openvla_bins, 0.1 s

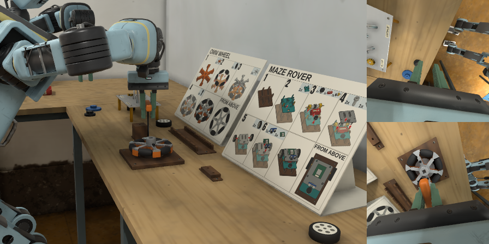R -101 -23 1271, -1 97 25, -99 3 -16, 15. L -356 -160 1625, -1 97 26, -87 12 -48, 26. Base. Camera 430, 2 -97 -26

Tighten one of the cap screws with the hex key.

128 123 127 128 110 123 0 128 128 128 128 128 128 61 128 128 128
